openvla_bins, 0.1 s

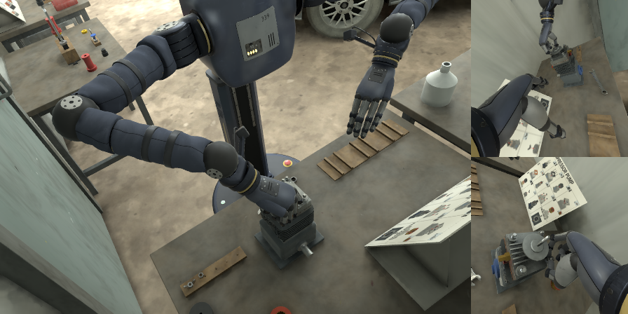R 105 128 803, 17 65 74, 96 7 -27, 0, tips 13 37 106, 25 53 107, 6 45 70, -10 41 62, -22 41 56. L 315 -98 895, 2 76 66, 52 -57 64, 96, tips 15 14 122, 21 -109 123, 4 -109 124, -13 -109 121, -28 -107 100. Base. Camera 894, -16 -66 -74

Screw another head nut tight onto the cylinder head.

128 128 128 128 128 128 0 128 128 128 128 128 128 128 128 128 128 128 128 128 128 128 128 128 128 128 128 128 255 128 128 128 128 128 128 128 128 128 128 128 128 128 128 128 128 128 128
